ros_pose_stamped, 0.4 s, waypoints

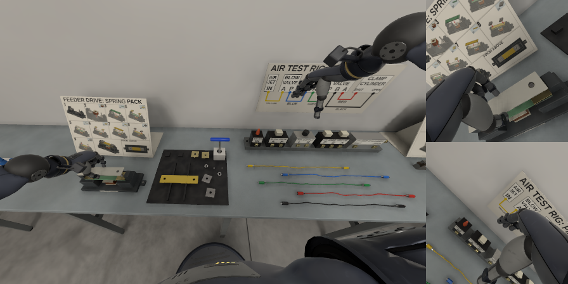R 468 -380 357, 0 0 -100, 100 0 0, 96, tips 15 -12 123, 21 106 124, 4 106 125, -13 107 122, -28 104 102. L 504 387 108, 2 0 -100, -98 18 -2, 21, tips 14 -22 124, 15 -70 125, 6 -45 62, -10 -43 56, -22 -42 51. Base. Camera 128 -14 620, 65 -12 -75, -18 -98 0
right_pose: {position: {x: 0.4676, y: -0.3803, z: 0.3573}, orientation: {x: -0.707, y: -0.707, z: 0.001, w: 0.000}}
right_gripper: {position: 0.0960}
right_thumb: {thumb_x: 0.0150, thumb_y: -0.0121, thumb_z: 0.1231}
right_index: {index_x: 0.0211, index_y: 0.1057, index_z: 0.1242}
right_middle: {middle_x: 0.0040, middle_y: 0.1063, middle_z: 0.1253}
right_ring: {ring_x: -0.0125, ring_y: 0.1067, ring_z: 0.1216}
right_little: {little_x: -0.0281, little_y: 0.1044, little_z: 0.1022}
left_pose: {position: {x: 0.5043, y: 0.3874, z: 0.1077}, orientation: {x: -0.639, y: 0.769, z: -0.006, w: 0.007}}
left_gripper: {position: 0.0205}
left_thumb: {thumb_x: 0.0144, thumb_y: -0.0223, thumb_z: 0.1244}
left_index: {index_x: 0.0147, index_y: -0.0702, index_z: 0.1250}
left_middle: {middle_x: 0.0063, middle_y: -0.0453, middle_z: 0.0625}
left_ring: {ring_x: -0.0098, ring_y: -0.0434, ring_z: 0.0556}
left_little: {little_x: -0.0217, little_y: -0.0418, little_z: 0.0506}
base: {forward: 0.0000, left: 0.0000, turn_left: 0.000}

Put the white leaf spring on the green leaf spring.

right_pose: {position: {x: 0.4675, y: -0.3804, z: 0.3573}, orientation: {x: -0.707, y: -0.707, z: 0.001, w: 0.000}}
right_thumb: {thumb_x: 0.0149, thumb_y: -0.0120, thumb_z: 0.1231}
left_pose: {position: {x: 0.5046, y: 0.3874, z: 0.1057}, orientation: {x: -0.640, y: 0.768, z: -0.006, w: 0.008}}
left_gripper: {position: 0.0054}
left_thumb: {thumb_x: 0.0159, thumb_y: -0.0343, thumb_z: 0.1217}
left_index: {index_x: 0.0162, index_y: -0.0590, index_z: 0.1225}
left_middle: {middle_x: 0.0063, middle_y: -0.0445, middle_z: 0.0630}
left_ring: {ring_x: -0.0099, ring_y: -0.0436, ring_z: 0.0554}
left_little: {little_x: -0.0213, little_y: -0.0418, little_z: 0.0506}
